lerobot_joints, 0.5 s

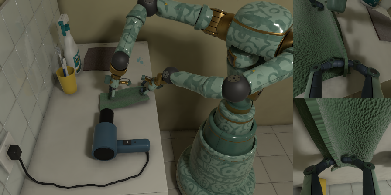R joints -53 120 27 92 88 -42 -23, 444 -381 16, 29 -13 -95, 58 81 7, 2, tips 0 -9 85, 0 3 84. L joints 83 -20 -106 73 -132 34 -20, 333 -317 21, 24 -71 -66, -78 -55 31, 0, tips 0 8 85, 0 -2 83. Torso joints 321. Camera 924 237 719, -55 -49 -68, -66 75 0
{"right_j1.pos": -53.1, "right_j2.pos": 120.0, "right_j3.pos": 26.8, "right_j4.pos": 92.0, "right_j5.pos": 87.8, "right_j6.pos": -42.3, "right_j7.pos": -22.7, "right_grip.pos": 2, "right_thumb_x.pos": 0.0, "right_thumb_y.pos": -9.1, "right_thumb_z.pos": 84.6, "right_index_x.pos": 0.0, "right_index_y.pos": 3.3, "right_index_z.pos": 84.0, "left_j1.pos": 83.0, "left_j2.pos": -20.0, "left_j3.pos": -106.2, "left_j4.pos": 72.5, "left_j5.pos": -132.3, "left_j6.pos": 33.5, "left_j7.pos": -20.2, "left_grip.pos": 0, "left_thumb_x.pos": 0.0, "left_thumb_y.pos": 7.9, "left_thumb_z.pos": 84.9, "left_index_x.pos": 0.0, "left_index_y.pos": -1.7, "left_index_z.pos": 82.8, "t1.pos": 320.7}

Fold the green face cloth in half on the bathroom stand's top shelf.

{"right_j1.pos": -54.7, "right_j2.pos": 121.2, "right_j3.pos": 26.1, "right_j4.pos": 90.9, "right_j5.pos": 87.4, "right_j6.pos": -42.5, "right_j7.pos": -21.7, "right_grip.pos": 0, "right_thumb_x.pos": 0.0, "right_thumb_y.pos": -2.6, "right_thumb_z.pos": 80.7, "right_index_x.pos": 0.0, "right_index_y.pos": -5.1, "right_index_z.pos": 79.1, "left_j1.pos": 81.3, "left_j2.pos": -21.1, "left_j3.pos": -107.0, "left_j4.pos": 70.4, "left_j5.pos": -133.5, "left_j6.pos": 31.8, "left_j7.pos": -20.7, "left_grip.pos": 0, "left_thumb_x.pos": 0.0, "left_thumb_y.pos": 1.5, "left_thumb_z.pos": 80.0, "left_index_x.pos": 0.0, "left_index_y.pos": 4.8, "left_index_z.pos": 79.1, "t1.pos": 320.7}
